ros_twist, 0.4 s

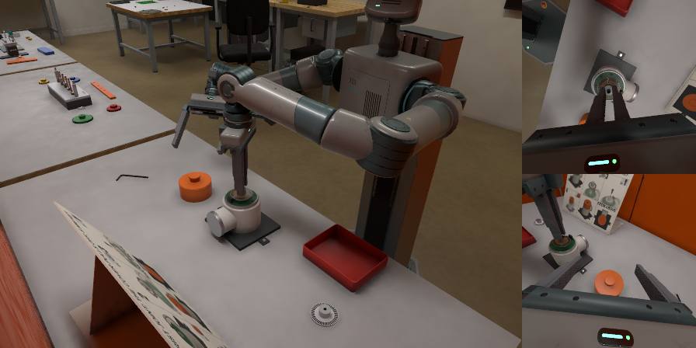R 681 -81 158, 60 58 -55, 69 -72 0, 128. L 649 123 135, 0 0 -100, 72 70 0, 16. Base. Camera 1019 852 665, -43 -73 -52, -86 51 0

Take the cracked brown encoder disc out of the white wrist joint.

right_twist: {linear: {x: 0.000, y: 0.000, z: 0.000}, angular: {x: 0.00, y: 0.00, z: 0.00}}
right_gripper: {position: 0.128}
left_twist: {linear: {x: 0.000, y: -0.001, z: 0.001}, angular: {x: 0.00, y: 0.00, z: 1.99}}
left_gripper: {position: 0.000}
cmd_vel: {linear: {x: 0.000, y: 0.000}, angular: {z: 0.000}}
